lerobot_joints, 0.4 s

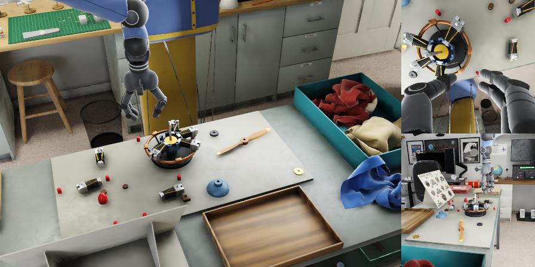R joints 117 49 -125 124 -69 8 -91, 621 -288 165, -3 1 -100, -32 -95 0, 49, tips 0 -36 176, 15 35 178, -15 35 178. Torso joints 730. Base. Camera 1808 -509 1014, -74 26 -62, 35 94 -1
{"j1.pos": 117.2, "j2.pos": 48.8, "j3.pos": -125.4, "j4.pos": 123.7, "j5.pos": -68.7, "j6.pos": 8.3, "j7.pos": -90.7, "grip.pos": 32, "thumb_x.pos": 0.0, "thumb_y.pos": -36.3, "thumb_z.pos": 176.5, "index_x.pos": 15.2, "index_y.pos": 34.8, "index_z.pos": 178.2, "middle_x.pos": -15.2, "middle_y.pos": 34.7, "middle_z.pos": 177.8, "t1.pos": 729.9, "forward.pos": 0.0, "left.pos": 0.0, "turn_left.pos": 0.0}

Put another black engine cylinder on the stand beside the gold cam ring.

{"j1.pos": 116.8, "j2.pos": 57.9, "j3.pos": -130.4, "j4.pos": 121.1, "j5.pos": -68.7, "j6.pos": 3.5, "j7.pos": -108.9, "grip.pos": 33, "thumb_x.pos": 0.0, "thumb_y.pos": -37.1, "thumb_z.pos": 176.4, "index_x.pos": 15.2, "index_y.pos": 35.7, "index_z.pos": 178.1, "middle_x.pos": -15.2, "middle_y.pos": 35.6, "middle_z.pos": 177.7, "t1.pos": 730.0, "forward.pos": 0.0, "left.pos": 0.0, "turn_left.pos": 0.0}
